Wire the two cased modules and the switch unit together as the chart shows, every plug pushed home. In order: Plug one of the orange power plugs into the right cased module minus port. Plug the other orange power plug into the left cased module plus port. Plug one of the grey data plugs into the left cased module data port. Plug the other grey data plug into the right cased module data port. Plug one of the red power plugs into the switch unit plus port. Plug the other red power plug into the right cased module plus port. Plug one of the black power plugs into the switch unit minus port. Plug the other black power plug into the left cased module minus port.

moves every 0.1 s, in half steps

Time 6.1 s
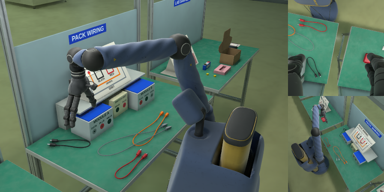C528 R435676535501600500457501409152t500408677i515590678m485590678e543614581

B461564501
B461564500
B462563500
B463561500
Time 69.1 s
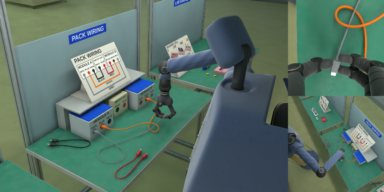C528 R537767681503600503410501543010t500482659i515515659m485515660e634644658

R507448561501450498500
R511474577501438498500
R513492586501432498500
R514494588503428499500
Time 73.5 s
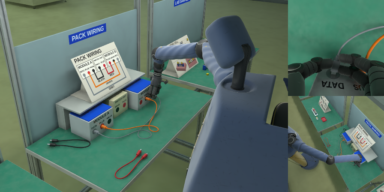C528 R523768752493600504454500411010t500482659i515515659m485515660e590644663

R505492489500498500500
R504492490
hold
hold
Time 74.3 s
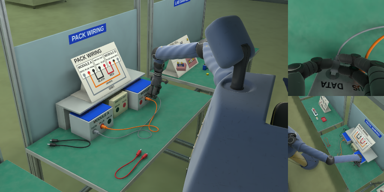C528 R523768752493600504454500411010t500482659i515514659m485515661e591644663

R481494507
Rt500517489i500487494m500486492
R499492494
R504494490
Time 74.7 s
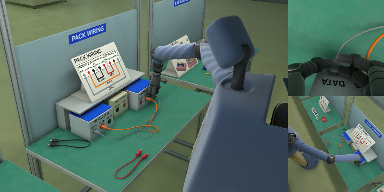C528 R522768753493600504454500411010t500482659i515514659m485515661e588644662

hold
hold
hold
R500492496500492500500
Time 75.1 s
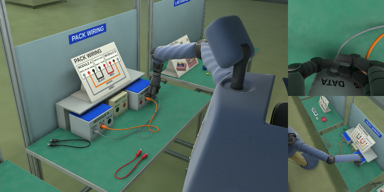C528 R522768753493600504454500411010t500482660i515514659m485514661e589644662

R500492500500488500500
R498494503500490500500
R493494503
R488494504
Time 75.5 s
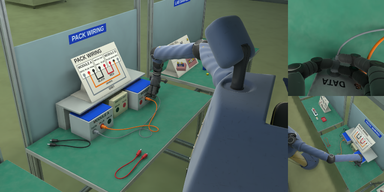C528 R522768753493600503460500409010t500482659i515514659m485515661e586644662

R485494505
R486494503
R489494503
hold
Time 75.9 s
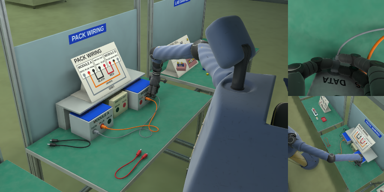C528 R521768754493600503460500409010t500482659i515514659m485515661e584645662

hold
R493494500
R497494498
hold
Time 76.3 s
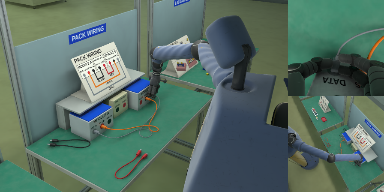C528 R521768754493600503460500408010t500482659i515514659m485515661e584645662

R497494498
hold
hold
R495484497t500514491i500490495m500488493
R499472494t500505495i500499498m500498496
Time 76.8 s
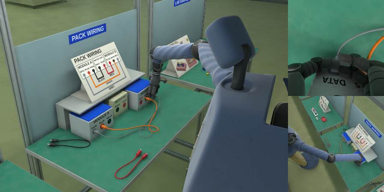C528 R521768754493600503460500409010t500482659i515514659m485515661e585645662

R509452489t500493500i500509501m500508499
R520432482t500489499i500513501m500512499
R535436474t500487500i500513501m500513501
R540458473t500493501m500507501
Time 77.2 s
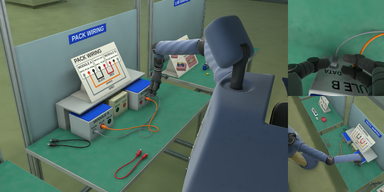C528 R524758751492600504460501408029t500473659i515525660m485525660e596639663

R528482482t500498500i500503500
R510494492
hold
hold
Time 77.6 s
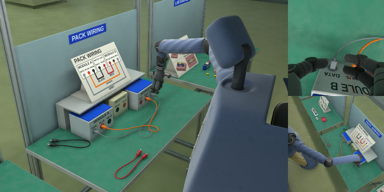C528 R528756749493600504460500408034t500471659i515528660m485527660e600638663

hold
hold
R505494496
R506494494
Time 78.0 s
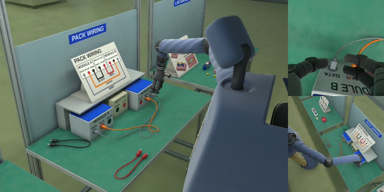C528 R528756749493600503460500408034t500471659i515528660m485527660e601638663

R505494496
hold
hold
hold
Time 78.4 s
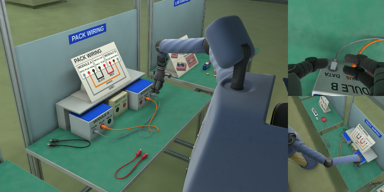C528 R528756749493600503460500408034t500471659i515528660m485527660e601638663

R496476469500508500500t500493501i500507501m500508501
R487458441502518501500t500490507i500516513m500516513
R478440414502526501500t500480517i500522518m500522518e554484496
R477434397500530500500t500484516e550486495
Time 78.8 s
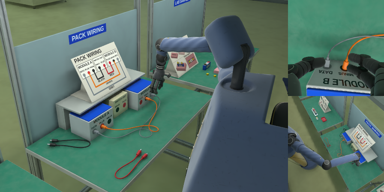C528 R526749740493600505450501413060t500460666i515542671m485542672e611635662

R469440387500534500500t500489510e541490495
R469456382498536499500e531496496
R469476378497538501500t500499500e521504496
R470484376497538501500e513502498
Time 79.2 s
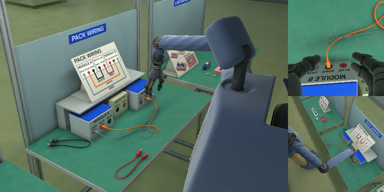C528 R520740716494599508430502429079t500449677i515551678m485551678e621634661

R473492373497538501500t500499500e503502499
R472494370496538500500
R469500371496538500500
R466502371497538501500
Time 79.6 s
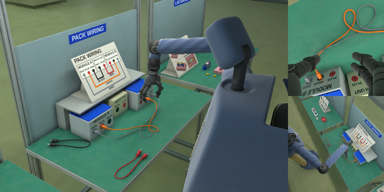C528 R514739691496599509413501451080t500448677i515551678m485550678e622635660

R467502374497538501500e465492504
R470498376497540501500
R471494375497540498500
R472494370497538498500
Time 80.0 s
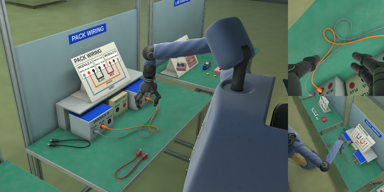C528 R507739666499599510403501478080t500448677i515551678m485550678e615633661

R467496370497538501500e439488504
R469500371497538501500e428482503
R466502371498538499500e411456499
R465506370498538499500e398442494
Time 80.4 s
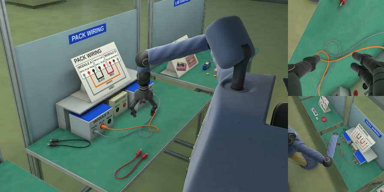C528 R501739640501599510400501505080t500448677i515551678m485550678e599627662

R464516375500536500500e391456490
R468528377501532498500e388482488
R471542383504528498500e378502484
R473554387504524498500e373514478
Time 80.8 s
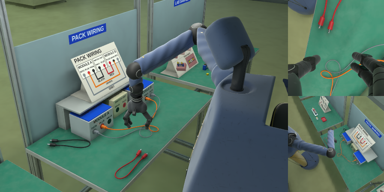C528 R494745615504599512404501528080t500448677i515551678m485550678e574621659

R472562393506520499500e366522469
R473568399507516497500e365532464
R479558416507514497500e389536467
R486542435506510499500e419530471
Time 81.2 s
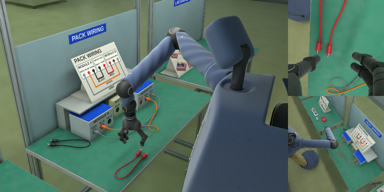C528 R488758596509598516409501541080t500448677i515551678m485550678e545626651

R497524463502506501500e463520484
R502506485
hold
hold
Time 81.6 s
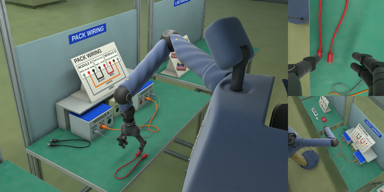C528 R488762591509598517410501543080t500448677i515551678m485550678e540628649

hold
hold
R499498497
R498500499
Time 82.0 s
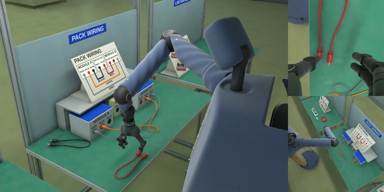C528 R487762591509598517410501543080t500448677i515551678m485550678e540628649

R498500499
R498500499
hold
hold
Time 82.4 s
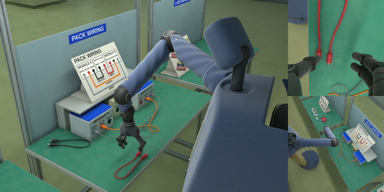C528 R487762592509598517410501543080t500448677i515551678m485550678e540628649

R505508515495500511500
R511522532488500523500
R516536535488500523500
R512542526492500516500
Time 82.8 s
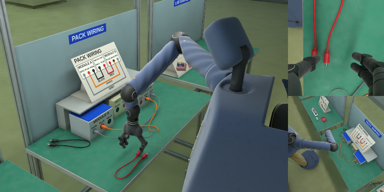C528 R488767596498599511410493543080t500448677i515551678m485550678e555633656

R492534516496500510500
R475518513e510512504
R463506515e494500499
R462502519
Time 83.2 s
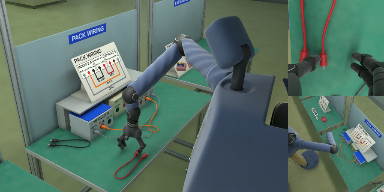C528 R484772600494599510410491543080t500448677i515551678m485550678e557636656

R489500507
R518496490
R536494480
R536494480
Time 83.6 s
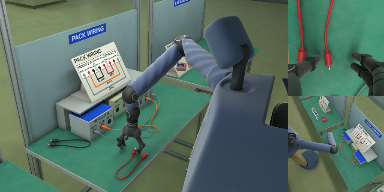C528 R485772600494599509410491543080t500448677i515551678m485550678e559637657

R523496486
hold
hold
hold
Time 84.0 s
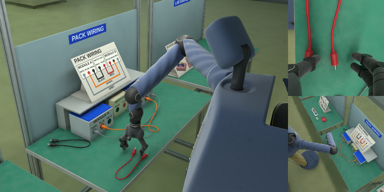C528 R488772599494599510410490543080t500448677i515551678m485550678e560637657

R500496496502494497500t500503500i500497500m500497500
R500496496506490494500t500510491i500488488m500488488
R499498494507488493500t500512487m500488487
R499500497507488493500t500512484i500487484m500488484e465492488
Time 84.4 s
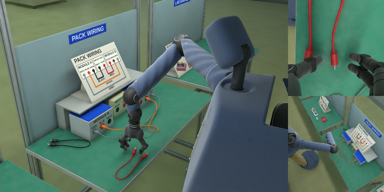C528 R488772598497599512408492538060t500457670i515540670m485539670e556636656

R500500496509488494500t500511489i500489491m500490491
R502498497509488494500i500490495m500490495
R503498495507490493500i500497498m500497498
R500496496507490493500t500502499i500497499m500496499
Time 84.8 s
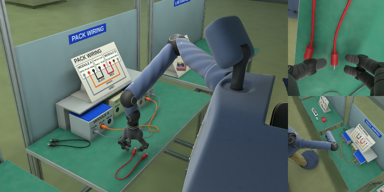C528 R488772598500599517405495530038t500468659i515529661m485529661e549635653

R501496494509488494500t500503500
R501498494509488494500t500496505i500495499m500495499
R503498495509490494500t500502500i500499500m500499500
R502496497509490494500t500502499
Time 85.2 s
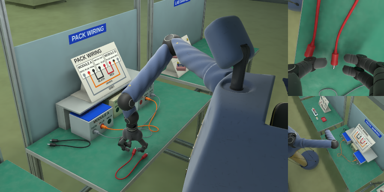C528 R488773598503597522402498522036t500468661i515526660m485526660e542634651

R500496496510488495500
R499500497509488496500
R499510497507492497500
R501522498505494496500
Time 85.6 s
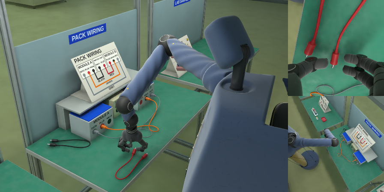C528 R488773598504596528401500514033t500471659i515527660m485527660e536634648

R502530497
R501530498
R501518498e498510499
R502506497e500502500
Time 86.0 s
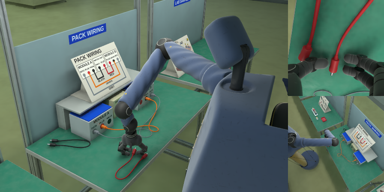C528 R488779598505595529401501513033t500471658i515526659m485527660e533638647

hold
hold
Rt500504500i500497501m500496500
Rm500495500
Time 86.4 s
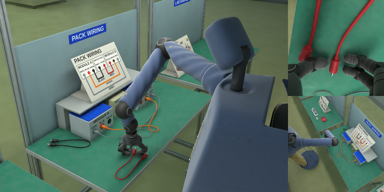C528 R488779598505596529401501513032t500472659i515526659m485526660e533637647

Rt500504500i500496501m500495500
Rt500503500i500497501m500495500
Rt500503500i500497502m500495500
Rt500503500i500497502m500495500
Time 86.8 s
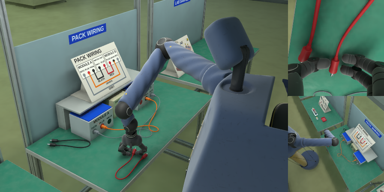C528 R488779598505596529401501513022t500476659i515522659m485520660e533637647

Rt500503500i500497502m500495500
Rt500504500i500496501m500495500
Rt500504500i500496501m500495500
Rt500499500i500496501m500498500
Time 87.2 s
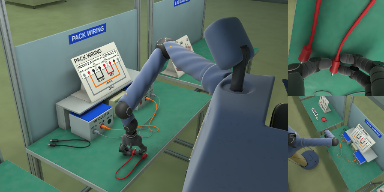C528 R488779598505596529401501513014t500480659i515517659m485515661e533637647

Ri500496501m500500499
hold
Rt500504499i500501501m500498499
Rt500509496i500499499m500494497
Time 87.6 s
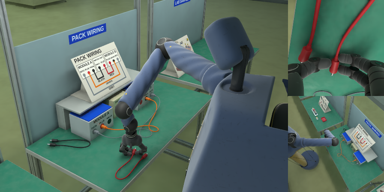C528 R488779598505596529401501513014t500478659i515514659m485515660e533637646

Rt500512494i500496498m500491496
Rt500511494i500494497m500490496
Rt500511494i500493497m500489495
R500494496t500513493i500491497m500488495
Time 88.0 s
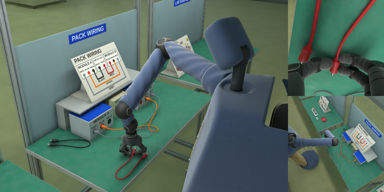C528 R488779598505596529401501513011t500481658i515514658m485514660e533638646

R500484496t500511495i500493498m500490496
R499460497t500511494m500489495
R501432498i500493497
R506416518497492501500t500512494
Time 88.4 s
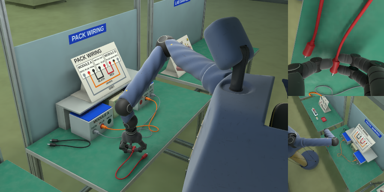C528 R488772598504596529401501512010t500481659i515514659m485514660e535633647

R515418544496484500500t500512493i500492496m500488494e594448539
R525434570493476500500t500514492i500491495m500487493e629460546
R533450584491472499500t500515491i500489495m500485493e655480550
R537464593489468498500t500516491e668500547
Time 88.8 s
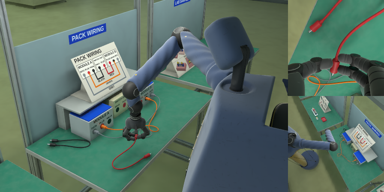C528 R492759610500597525400501497010t500482659i515513659m485514660e559625656

R534464598489466498500e667502537
R534468601489466498500i500489494m500485492e665510526
R538468606489464498500e659518516
R543468613490460496500e650520508
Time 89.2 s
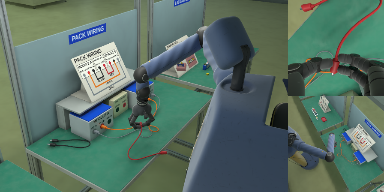C528 R499752632496599516404501472009t500482659i515513659m485514661e592626662

R545476617491458495500e628522501
R544488619493458496500e605524497
R542496622495460497500e586524494
R541504624499460497500e567522494
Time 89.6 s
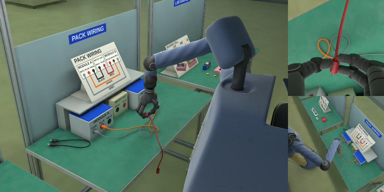C528 R509750657495600508417501445009t500482659i515512659m485514661e616630661

R541510624501460498500e551522494
R541516621503460499500e536518494
R539518620503460499500e528518496
R536516621504462500500e513510498
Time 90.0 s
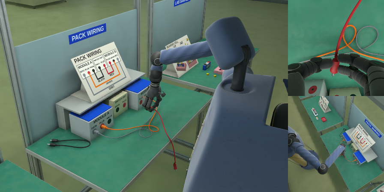C528 R517754683494600506436501423009t500482659i515512659m485514661e625634660

R533518621503462499500
R523522615504464500500
R499532598504474500500
R477546575504484500500
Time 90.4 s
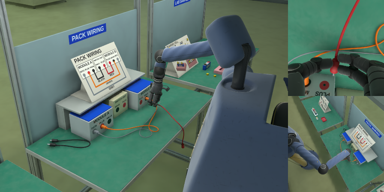C528 R522760707492600505456501410009t500482659i515512659m485514661e622635660

R460546550503492499500
R461538530503496499500e429514508
R475520510e457516504
R493504500e485514502
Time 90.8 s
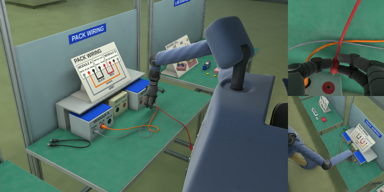C528 R515768715493600505460502408009t500482659i515512659m485514661e610637662

Ri500491495m500485493
Rt500512493i500493497m500488494
hold
hold
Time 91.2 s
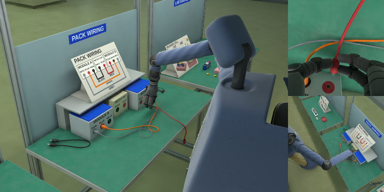C528 R515768715492600506460502408009t500482659i515512659m485514661e610637662

hold
hold
hold
hold
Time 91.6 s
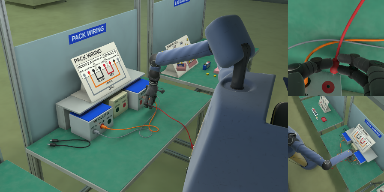C528 R514768715492600506460503408009t500482659i515512659m485514661e610637662

hold
hold
hold
R484496511499502497500
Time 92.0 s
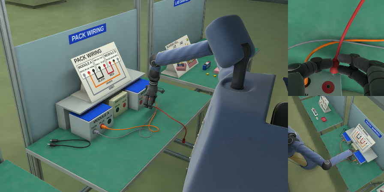C528 R514768715492600506460503408009t500482659i515513659m485514661e610637662

R468498525499504497500e437516503
R457498528499504497500t500513493i500492496m500487494e428520503
R465500523m500488494e441516501
R473494517m500487494e448506501
